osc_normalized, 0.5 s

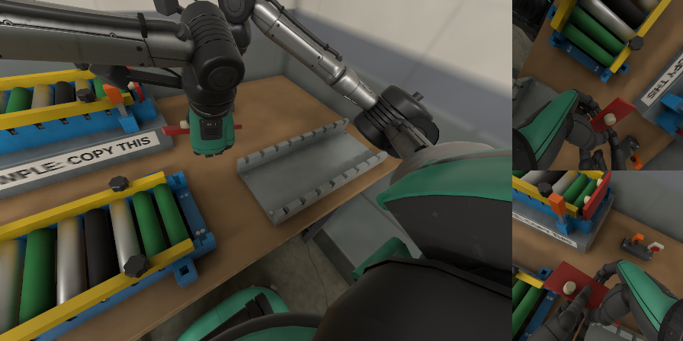R 486 -155 983, -43 27 -86, 90 1 -44, 54, tips 15 10 124, 23 79 126, 7 79 125, -10 43 56, -22 42 51. L 468 -129 989, 85 -19 -49, 46 -17 87, 33, tips 15 -23 125, 21 -71 125, 4 -71 126, -13 -72 122, -28 -74 109. Base. Head -32 42. Camera 145 -44 1245, 50 -39 -77, -52 -85 9

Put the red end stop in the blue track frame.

[0.000, 0.000, 0.000, 0.000, 0.000, 0.000, 0.18, 0.000, 0.000, 0.000, 0.000, 0.000, 0.000, 0.000, 0.000, 0.000, 0.000, 0.000, 0.000, 0.000, 0.000, 0.000, 0.021, -0.006, -0.013, 0.000, 0.000, 0.000, 0.30, 0.000, -0.007, 0.000, 0.000, 0.000, 0.000, 0.000, 0.006, 0.000, 0.000, 0.000, 0.000, 0.000, 0.006, 0.000, 0.000, 0.000, 0.000, 0.000, 0.000]
